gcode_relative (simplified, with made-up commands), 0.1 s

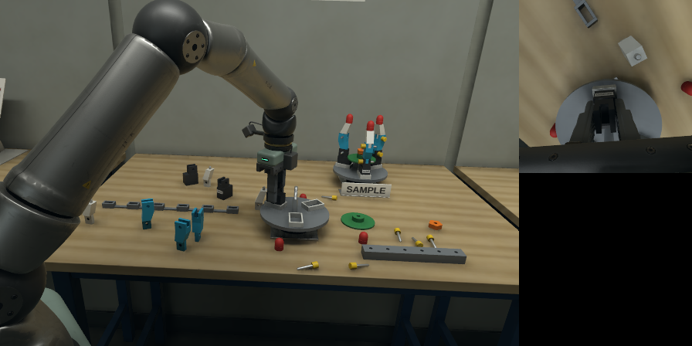R 620 94 75, 0 0 -100, 96 27 0, 23. Base. Camera 19 -498 465, 63 68 -37, 74 -67 3

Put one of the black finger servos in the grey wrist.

G91 G1 X-0.2 Y0.4 Z-1.2 A0.0 B0.0 C0.0 S0.0
